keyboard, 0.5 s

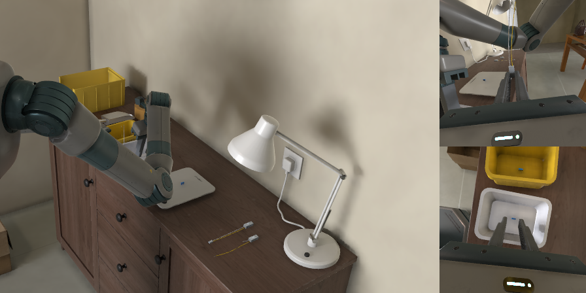R -193 1071 1769, -21 94 27, 79 1 61, 32. L -249 997 1595, 77 21 -60, -62 0 -79, 12. Camera 1114, 4 50 87, 100 -8 0

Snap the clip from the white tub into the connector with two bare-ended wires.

R> f2 x8 L> x12
